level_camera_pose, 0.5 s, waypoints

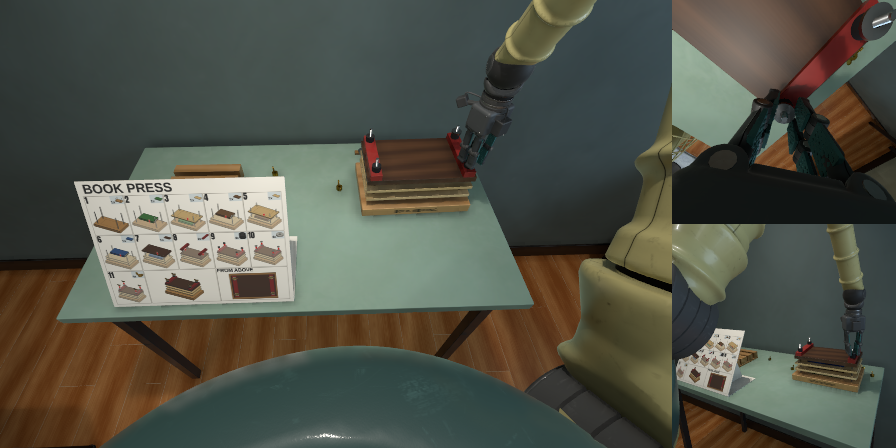R 348 542 648, 1 100 0, 87 -1 49, 22. Head -14 52. Camera 722, 0 78 62, 100 0 0
R587635412501600500587499549022 E500500

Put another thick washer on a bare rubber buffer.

R587636412501600501587499549000
